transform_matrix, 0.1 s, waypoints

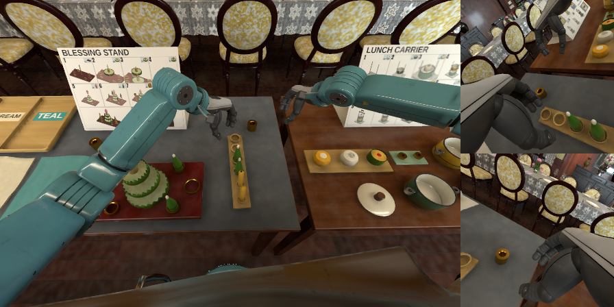R 572 -260 153, 4 31 -95, 99 -12 0, 46, tips 15 17 124, 21 78 125, 4 77 125. L 515 -49 169, -12 -12 -99, -75 66 1, 45, tips 15 -17 124, 21 -77 125, 4 -77 125. Base. Head -8 55. Camera 121 -10 609, 57 -8 -82, -14 -99 0
right matrix: 0.111 0.993 0.040 0.572 0.944 -0.118 0.308 -0.260 0.311 0.003 -0.951 0.153; gripper: 0.046; thumb: 0.015 0.017 0.124; index: 0.021 0.078 0.125; middle: 0.004 0.077 0.125
left matrix: -0.650 -0.751 -0.117 0.515 -0.741 0.660 -0.124 -0.049 0.170 0.006 -0.985 0.169; gripper: 0.045; thumb: 0.015 -0.017 0.124; index: 0.021 -0.077 0.125; middle: 0.004 -0.077 0.125
base: 0.000 0.000 0.000
head: -0.139 0.961

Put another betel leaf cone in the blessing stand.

right matrix: 0.111 0.993 0.042 0.572 0.945 -0.118 0.306 -0.260 0.309 0.006 -0.951 0.153; gripper: 0.047; thumb: 0.015 0.016 0.124
left matrix: -0.656 -0.745 -0.119 0.496 -0.734 0.667 -0.131 -0.090 0.177 0.002 -0.984 0.146; gripper: 0.046; thumb: 0.015 -0.016 0.124
base: 0.001 0.000 0.001
head: -0.129 0.961
